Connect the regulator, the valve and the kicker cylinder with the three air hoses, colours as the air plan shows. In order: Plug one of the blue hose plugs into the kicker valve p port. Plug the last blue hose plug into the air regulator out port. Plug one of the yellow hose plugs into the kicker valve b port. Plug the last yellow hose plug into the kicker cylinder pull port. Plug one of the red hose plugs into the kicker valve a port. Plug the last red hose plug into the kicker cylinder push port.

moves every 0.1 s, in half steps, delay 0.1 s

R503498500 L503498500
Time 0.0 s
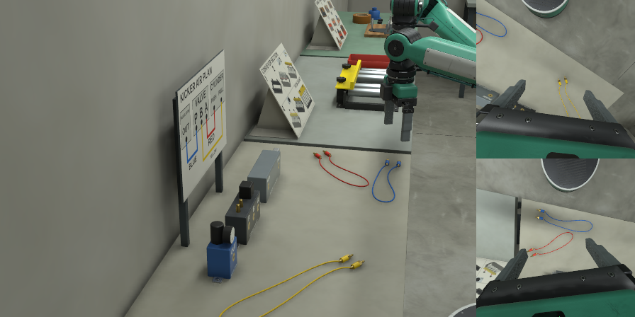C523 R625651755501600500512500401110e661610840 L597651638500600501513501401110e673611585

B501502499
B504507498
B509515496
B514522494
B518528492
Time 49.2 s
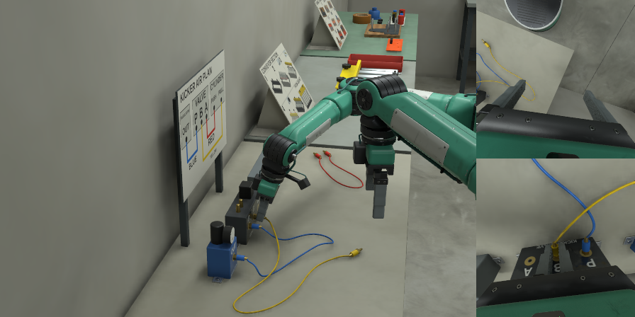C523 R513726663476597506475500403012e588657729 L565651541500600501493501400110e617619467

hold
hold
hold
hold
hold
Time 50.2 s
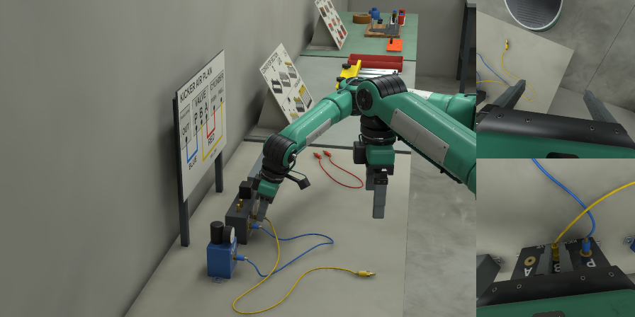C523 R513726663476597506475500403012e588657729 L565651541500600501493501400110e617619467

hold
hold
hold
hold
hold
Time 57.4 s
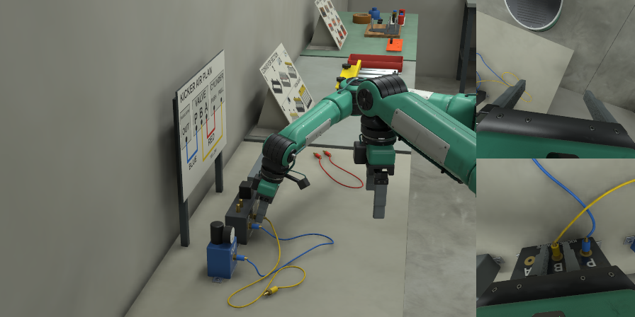C523 R513726663477597506475500403027e588657728 L565651541500600501493501400110e616619467

R510480496500498500500
R517460489500496500500
R519452462499488501500
R514456429500476500500
R510470402500466500500
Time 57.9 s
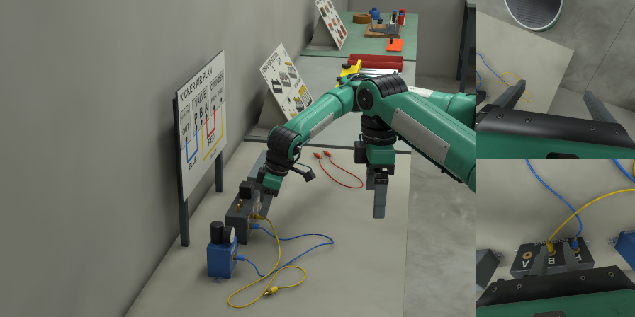C523 R516717655476597503486500401027e587653726 L566651542500600501493501400110e616619467

R506486384500458500497
R503496378500456500500
R503498378499456501500
R507498380500456503500
R507496380500456503500
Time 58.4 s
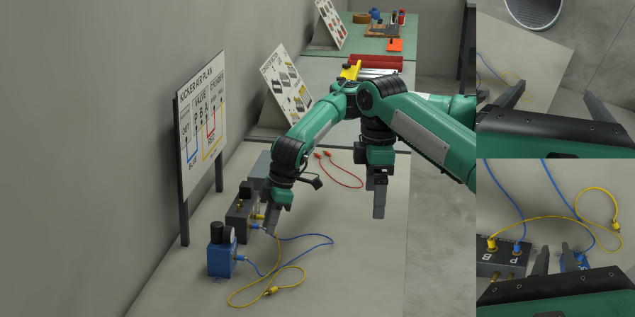C523 R518715618477597493531501405024e576654705 L565651541500600501493501400110e616619467

R505500380499456501500
R505506385499458501500
R506518401499464501500
R506528418499470501500
R504532448499480501500
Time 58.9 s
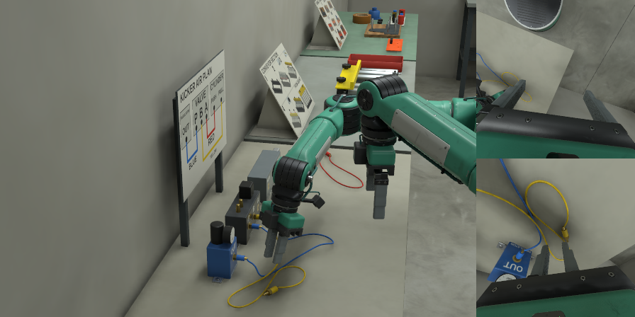C523 R519719591480597485560500420024e571658683 L565651541500600501493501400110e616619467

R503530475499490501500
R503516492
R501502499
hold
hold
R506522506499496501500
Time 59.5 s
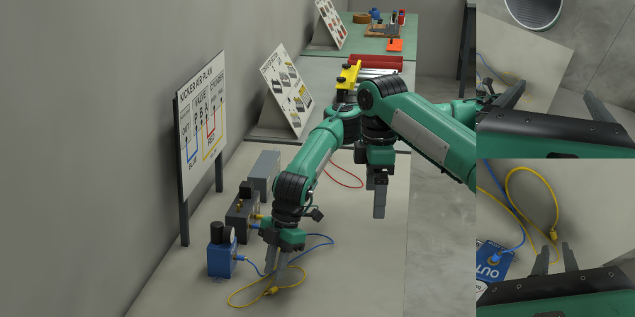C523 R519724587480597484564500423024e571661680 L565651541500600501493501400110e616619467

R506546509499494501500
R503550508500496500500
R503540506
R504524501
hold
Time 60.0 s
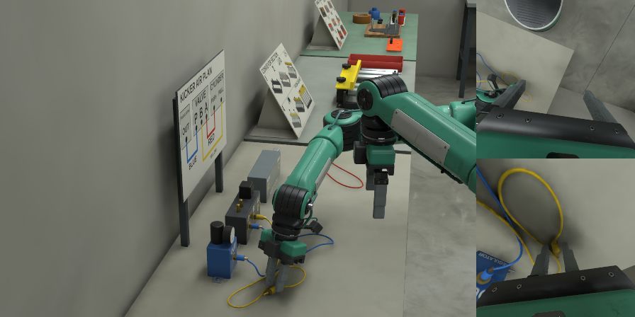C523 R519735588481597483566500425024e571667680 L565651541500600501493501400110e616619467

hold
R503496503500500500476
hold
hold
R501498501
